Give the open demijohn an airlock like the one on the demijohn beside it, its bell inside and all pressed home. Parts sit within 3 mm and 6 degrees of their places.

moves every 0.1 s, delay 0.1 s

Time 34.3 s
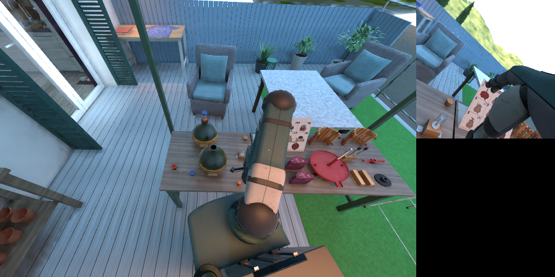C553 R562694365512588546531452582096t515488623i521606624m504606625e559578344 E485552

hold
R498498503499499500500
R495496507497497500500
R490492511495495499500
R486488514493493499500
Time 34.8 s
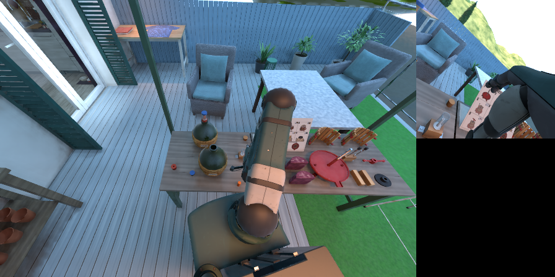C553 R560693367511589544529454584096t515488623i521606624m504606625e558576343 E485552

R481485515492492500500
R478485514491492501500
R476486510491492501500
R475487508491492501500
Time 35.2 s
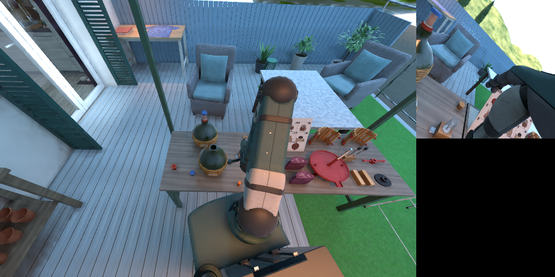C553 R552688373507594535519465592096t515488623i521606624m504606625e550562336 E485552

R473489507491492502500
R471490507491492502500
R470491505491492501500
R469492503492492501500
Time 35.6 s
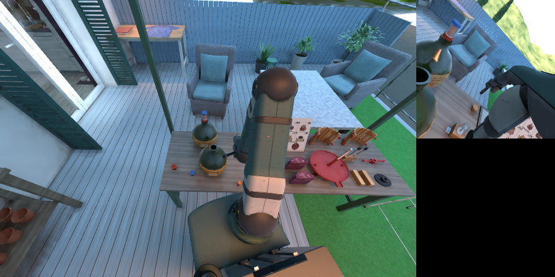C553 R543684375503597524510475596096t515488623i521606624m504606625e541552328 E485552

R470493501493492501500
R473495499493493501500
R478496498494494500500
R483498498496496500500
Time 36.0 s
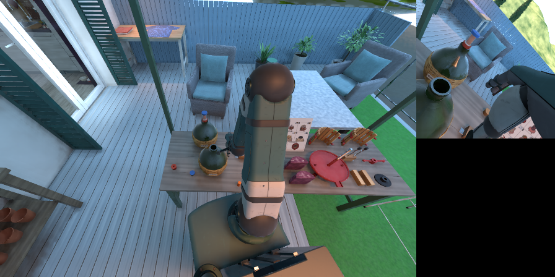C553 R530681375500599513499487599096t515488623i521606624m504606625e535547322 E485552

R490499499498497500500
R495500499
hold
hold
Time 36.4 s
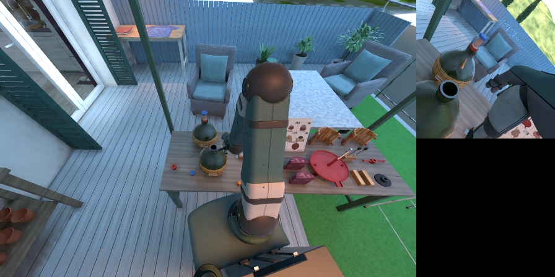C553 R527681374500600510495490599096t515488623i521606624m504606625e533546320 E485552

R498500500t500501500i500499500m500499500
R491500501499498500500t500511501i500488501m500488500
R481501501499495500500t500512501i500486501
R469502501498492500500t500507501i500494500m500488500
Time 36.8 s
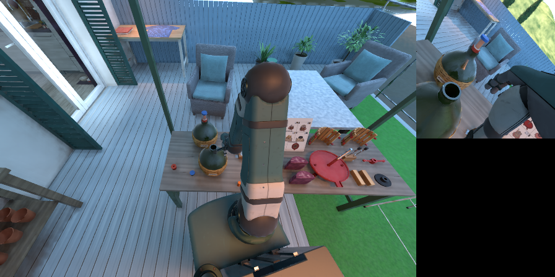C553 R524681375499600509493491599089t515495624i521598625m504599625e532546320 E485552

R460504500497490500500t500506500i500496500m500495500
R455504501497488500500m500499500
R453505501497488500500t500515501i500490501m500498500
R452506501497488500500t500505500i500496500m500497500
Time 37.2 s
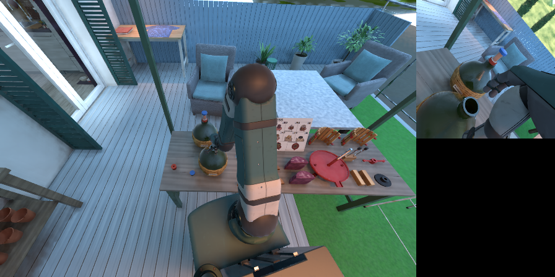C553 R511682375499600506480494598075t515502624i521592625m504592625e525547321 E485552

R451507501498489500500t500498500i500501500m500499500
R451508502499489500500
R452509503499490500500
R453512504499490500500
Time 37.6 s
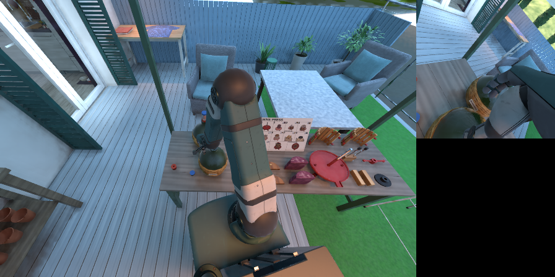C553 R489686376499600503463497593071t515504625i521590626m504591625e516550322 E485552

R455515505499491500500
R457519505499492500500
R459522503500493500500
R460525503500493500500
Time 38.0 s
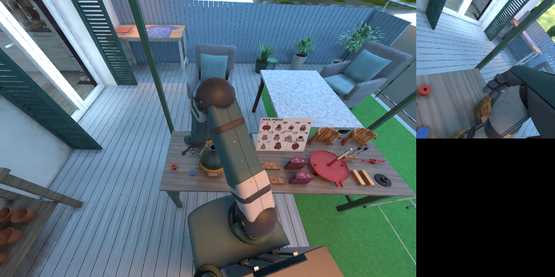C553 R472693378500600501452499587072t515503625i521590626m504591625e506557326 E485552

R461526504500493500500
R462528504500494500500
R463530503500495501500
R465531504500495501500
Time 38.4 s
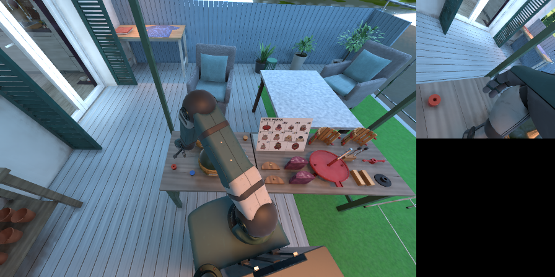C553 R456704380500600500443500582072t515503625i521590626m504591625e496568330 E485552

R467532505500496500500
R471535504500496500500
R475538504501497501500
R479540504501497501500
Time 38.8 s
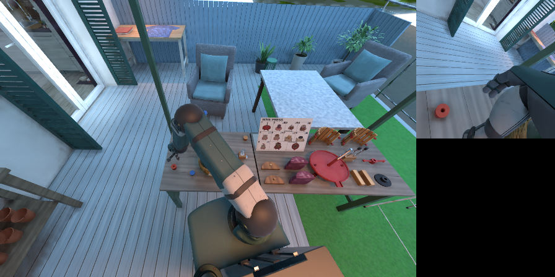C553 R444716382500600499439501579072t515503625i521590626m504591625e487583333 E485552

R481541505
R483543505500498500500
R485544504
R489540503501499501500
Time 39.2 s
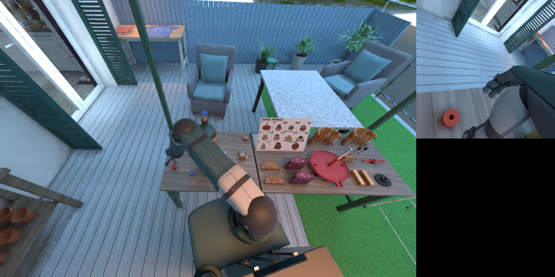C553 R436733384500600499436501577072t515503625i521590626m504591625e481601336 E485552

R493535502501499501500
R496527501
R498519500
R499510500
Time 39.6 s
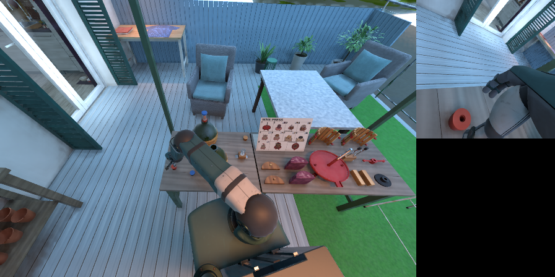C553 R432749385500600500435500576072t515503625i521590626m504591625e480617336 E485552

hold
hold
hold
R500504501t500503500i500496500m500496500
R500509501
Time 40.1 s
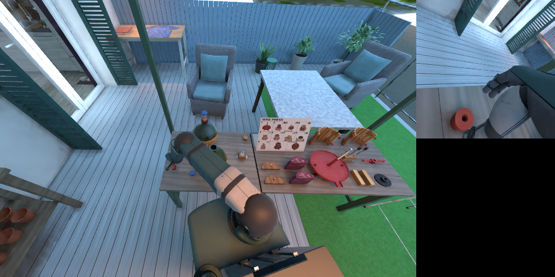C553 R432751385500600500435500576072t515503625i521590626m504591625e480619336 E485552

R501516501t500503500
R501519501t500508500i500496500m500497500
R502522501t500501500i500500499m500499500
R501522501t500507500i500495500m500497500
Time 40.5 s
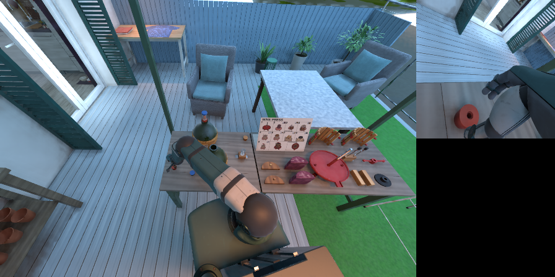C553 R432756385500600500435500576064t515507625i521586626m504587625e480626335 E485552

R501520500t500498500i500502500m500501500
R501517500m500501500
R501513500
R501509500
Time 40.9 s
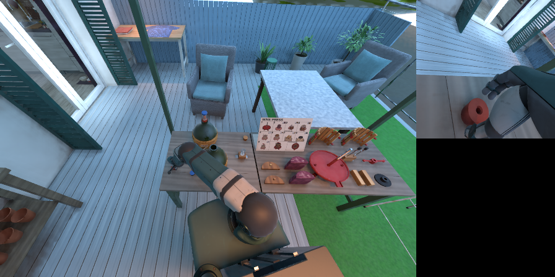C553 R432765386500600500435500576062t515509625i521585626m504586625e481635334 E485552

R501504500
hold
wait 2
Rt500504500i500495500m500495500
R500499500500499499500
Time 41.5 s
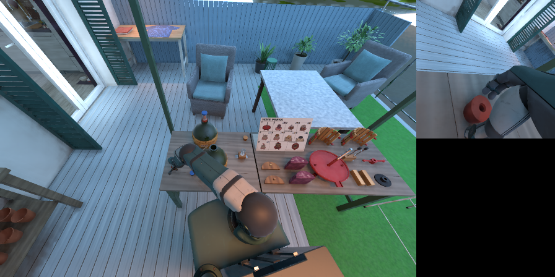C553 R433767386500600500435500576064t515508625i521586625m504587625e482637334 E485552

Ri500495500m500495500
R500499500500500500500t500503500i500495500m500495500
Rt500503500i500495500m500495500
Rt500503500i500495500m500495500
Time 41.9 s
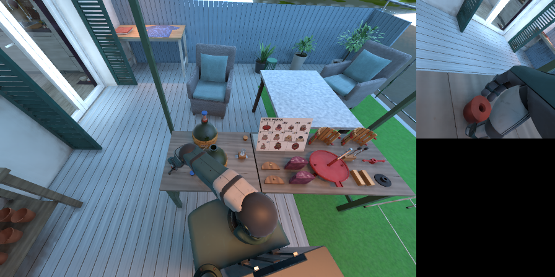C553 R433767386501600500435500576054t515512625i521580625m504581625e482637334 E485552

Rt500504500i500495500m500495500
Rt500504500i500495500m500495500
Rt500504500i500495500m500495500
Rt500505500i500495500m500495500
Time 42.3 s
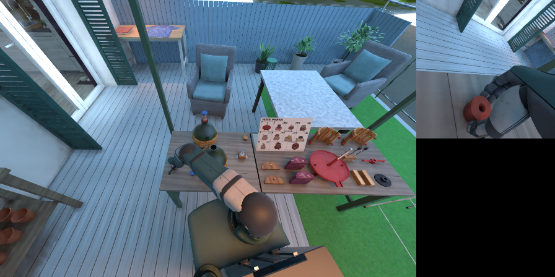C553 R433767386500600500435500576043t515516625i521574625m504574625e482637334 E485552

Rt500505500i500494500m500495500
Rt500501500i500499500m500495500
Rt500502500i500498500m500499500
Rt501514498i500491498m500497499
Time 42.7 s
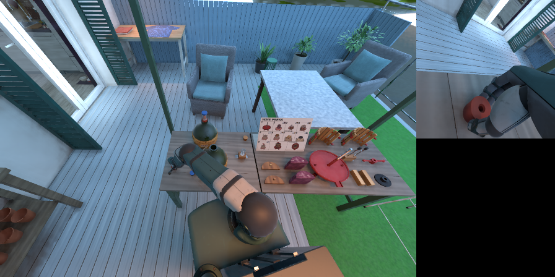C553 R433767386500600500435500576037t515518625i521571626m504569626e482637334 E485552

Rt502526493i499484495m500494497
Rt502526493i499484495m500493497
R500499500t502526493i499482495m500492497
R500492500t502524493
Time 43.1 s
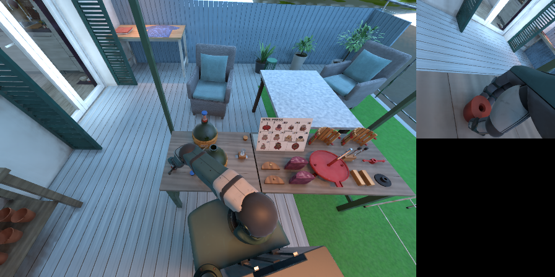C553 R433767386500600500435500576033t515521624i521570625m504568625e482637334 E485552

R499482500
R499470499
R500460499t502526493i499481495m501491498
R501455499t502528492i499480494m501491497
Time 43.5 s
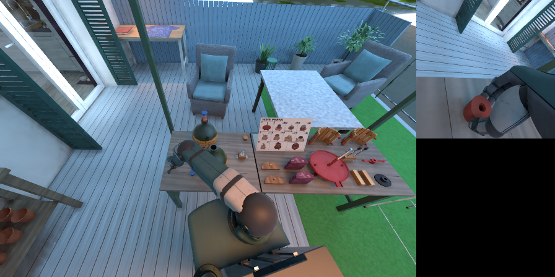C553 R433760385500600500435500576033t516521624i521570626m504568625e481629335 E485552

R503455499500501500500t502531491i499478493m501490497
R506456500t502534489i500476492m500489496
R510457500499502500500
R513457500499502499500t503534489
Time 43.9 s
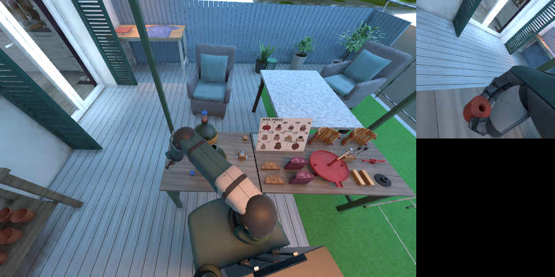C553 R433744385499600501435499576033t515521624i521570626m504568625e480610336 E485552

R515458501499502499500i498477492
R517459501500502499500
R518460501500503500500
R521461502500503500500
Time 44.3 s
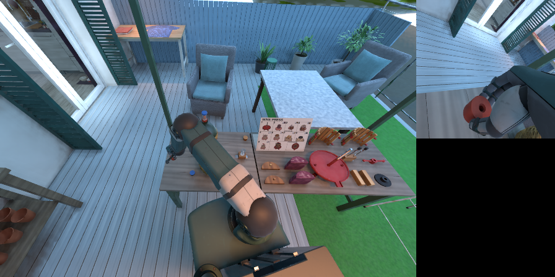C553 R440725385500600500438500578033t514521624i521569626m504568625e484592335 E485552

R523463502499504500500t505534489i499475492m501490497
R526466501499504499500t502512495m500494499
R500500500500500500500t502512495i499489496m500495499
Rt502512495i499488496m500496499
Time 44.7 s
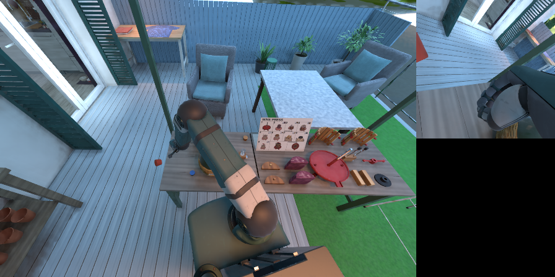C553 R447711386499600500442499581000t516546618i521554622m504556622e491577333 E485552

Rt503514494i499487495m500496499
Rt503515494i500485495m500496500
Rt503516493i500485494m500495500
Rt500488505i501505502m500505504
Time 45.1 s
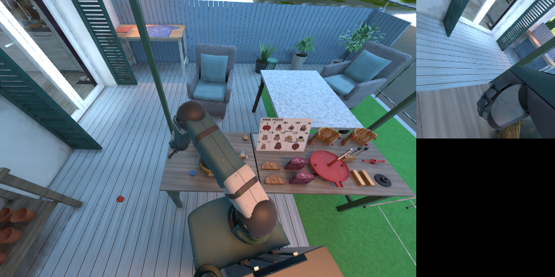C553 R446713386500600501441499581000t515546619i520553623m504552622e489581334 E485552

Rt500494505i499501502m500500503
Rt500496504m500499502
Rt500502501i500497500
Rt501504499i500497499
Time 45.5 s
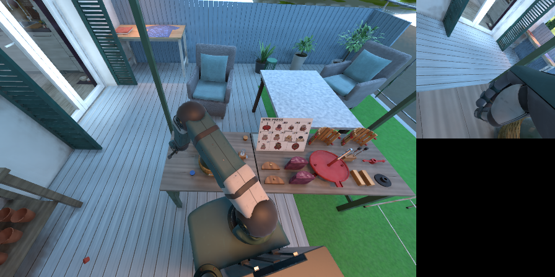C553 R446713386500600501441499581000t515539624i521555625m504552625e489581334 E485552

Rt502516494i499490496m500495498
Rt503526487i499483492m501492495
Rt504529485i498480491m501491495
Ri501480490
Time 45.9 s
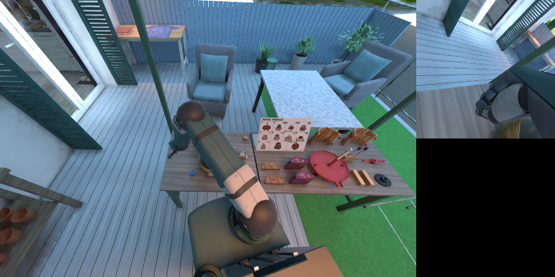C553 R446713386499600501441499581000t514544623i519552625m504549624e489581334 E485552

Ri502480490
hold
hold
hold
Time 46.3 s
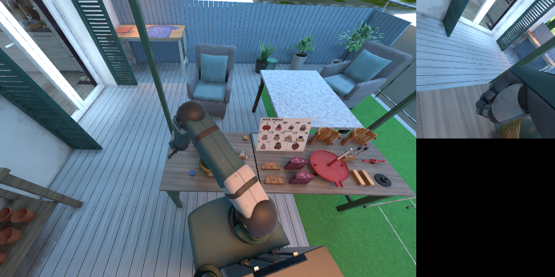C553 R446713386499600501441499581000t514545623i520552625m505549624e489581334 E485552

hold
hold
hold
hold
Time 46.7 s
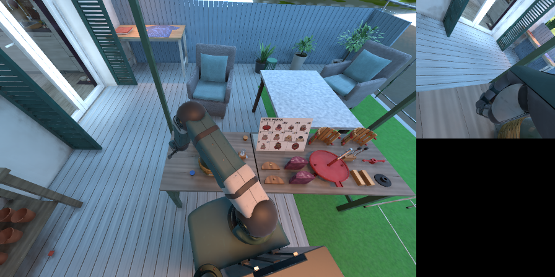C553 R446713386499600501441499581000t514545623i520552625m505549624e489581334 E485552

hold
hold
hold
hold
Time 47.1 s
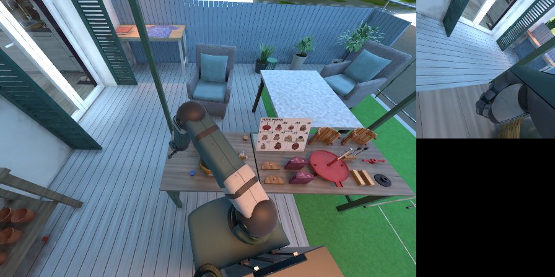C553 R446713386499600501441499581000t514545623i520552625m505549624e489581334 E485552

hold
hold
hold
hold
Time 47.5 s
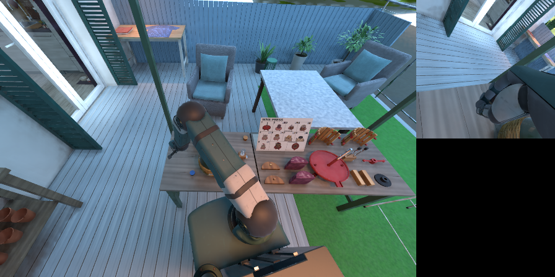C553 R446713386499600501441499581000t514545623i520552625m505549624e489581334 E485552

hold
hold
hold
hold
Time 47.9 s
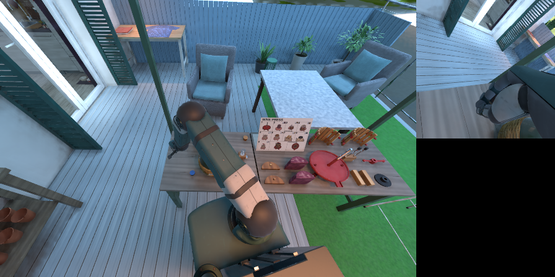C553 R446713386499600501441499581000t514545623i520552625m505549624e489581334 E485552

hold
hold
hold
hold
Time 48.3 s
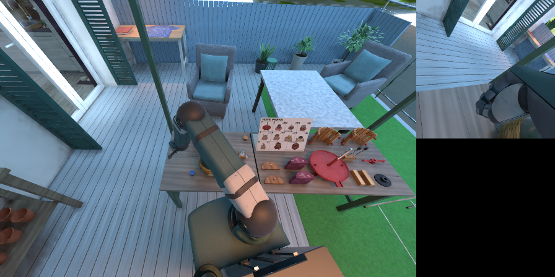C553 R446713386499600501441499581000t514545623i520552625m505549624e489581334 E485552

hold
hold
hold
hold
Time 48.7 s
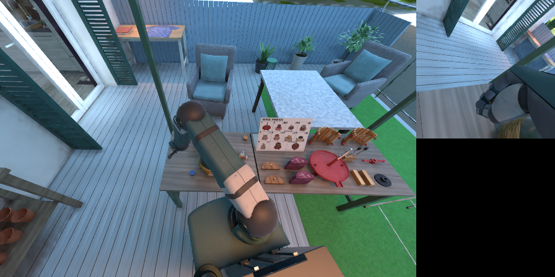C553 R446713386499600501441499581000t514545623i520552625m505549624e489581334 E485552

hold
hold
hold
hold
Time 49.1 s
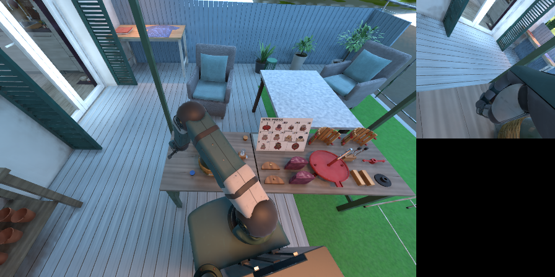C553 R446713386499600501441499581000t514545623i520552625m505549624e489581334 E485552

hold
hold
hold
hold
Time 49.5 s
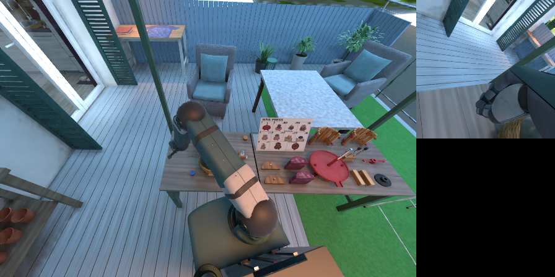C553 R446713386499600501441499581000t514545623i520552625m505549624e489581334 E485552

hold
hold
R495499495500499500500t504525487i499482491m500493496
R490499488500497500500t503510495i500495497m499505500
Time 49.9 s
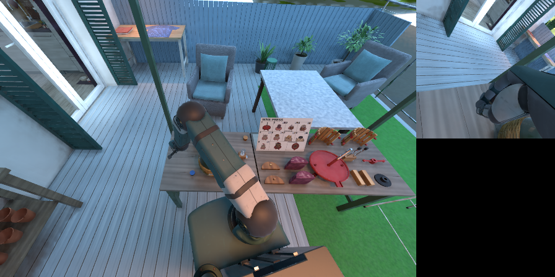C553 R446713386499600501441499581000t514545623i520552625m505549624e489581334 E485552

R483498481500495500500t501479503i501521502m499524503
R479497477500493500500t501463503i501536501m499542502
R475496474500493500500t500458502i500532501m500535501
R474496473500493500500t500471499i500523498m501521498
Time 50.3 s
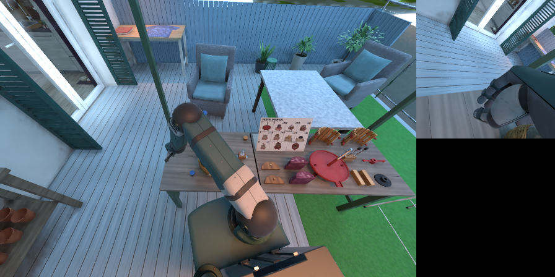C553 R440712379500600501436499577026t515530625i522570627m503572627e485580331 E485552

R473496472499493500500m501508499
R474496472499493500500t500494499i500505499
R476496474500493500500
R480497478500494500500
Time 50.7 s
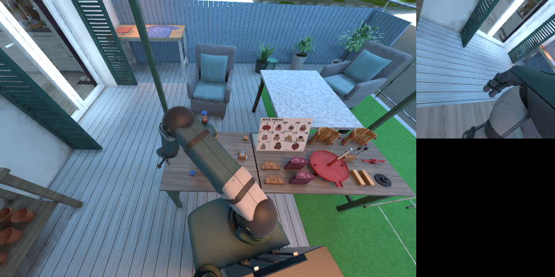C553 R431710369500600500429500571076t515502624i522592625m504593625e480578324 E485552

R485498483500496500500
R489499488500497500500
R493499494
hold
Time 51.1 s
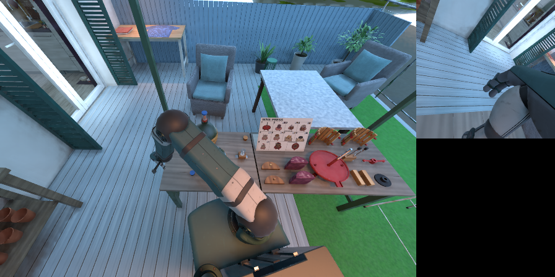C553 R423709361500600500424500565077t515501624i521593625m504593626e477578321 E485552

R499500499
R500500499
hold
hold
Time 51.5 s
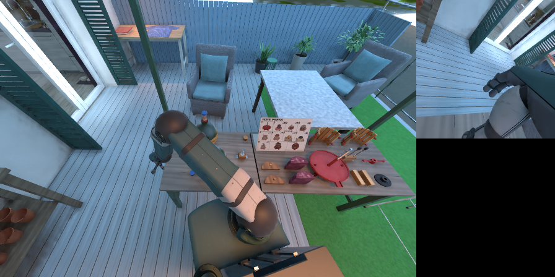C553 R422709360500600500423500564077t515501624i521593625m504593626e476578320 E485552

R508493503500501500500
R516486506500503500500
R526477509500505500500
R534472511500506500500
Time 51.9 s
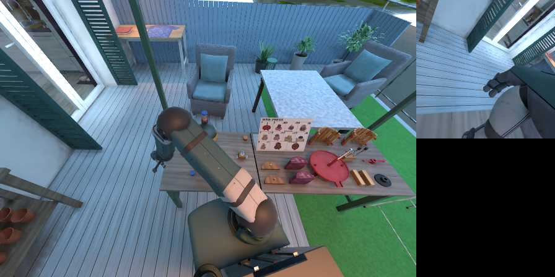C553 R426706362500600500425499566077t515500624i521593625m504593626e478575320 E485552

R538470511500507499500
R540471511499507499500
R542473511499508499500
R543476512500508500500
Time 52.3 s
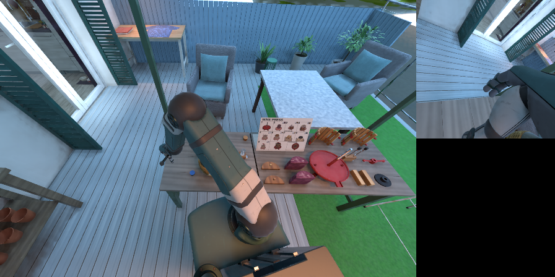C553 R439695365500600500431500572077t515500624i521593625m504593626e489563320 E485552

R545481513500509500500
R546486513500510500500
R547490512500510500500
R548491511500510499500
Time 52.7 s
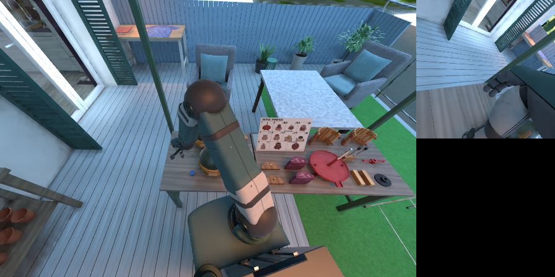C553 R460686370499600500443499582077t515500624i521593625m504593626e500554319 E485552

R549493510500510500500
R550494510501511500500
R551495508502511500500
R551494506502511500500
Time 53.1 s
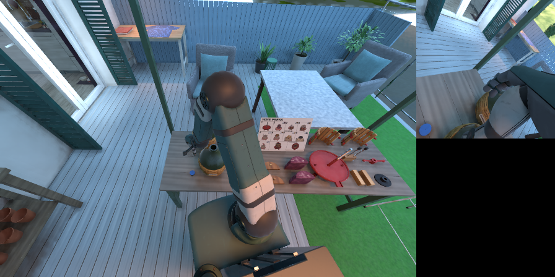C553 R479683374499600502456498590077t515500624i521593625m504593626e509550320 E485552

R552495504502512501500
R552497503503512501500
R552498504503512500500
R552498504503512500500
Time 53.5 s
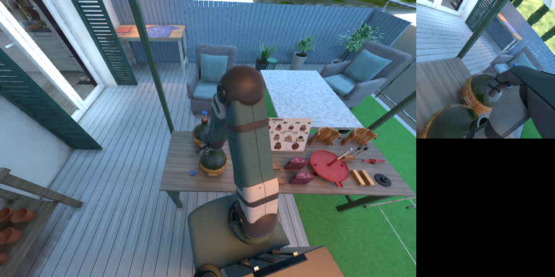C553 R499681375498600505471494596077t515500624i521593625m504593626e519547320 E485552

R547499503502512500500
R541500502502510500500
R531500502502508500500
R523499501502505500500
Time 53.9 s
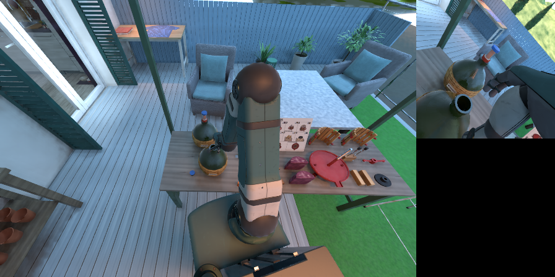C553 R517681376498600509487491599077t515500624i521593625m504593626e527546321 E485552

R513499500501503499500
hold
hold
hold
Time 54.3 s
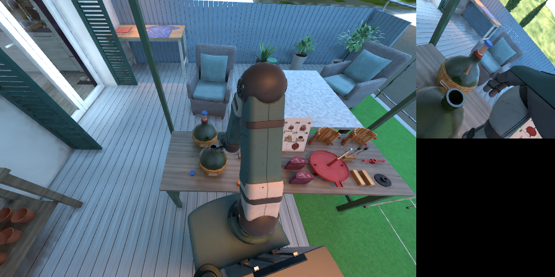C553 R521681376499599510490490599077t515500624i521593625m504593626e530546321 E485552

R500497504498501501500
R499492508496503502500
R497487514493504503500
R495483517491506504500
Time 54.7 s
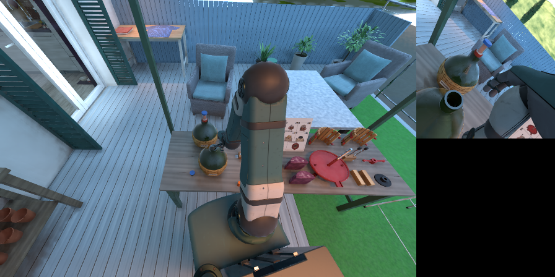C553 R521679378497600506493494600077t515500624i521593625m504593626e530545319 E485552

R494482519490507504500
R494482518491507504500
R495484518491507504500
R495486518490508504500
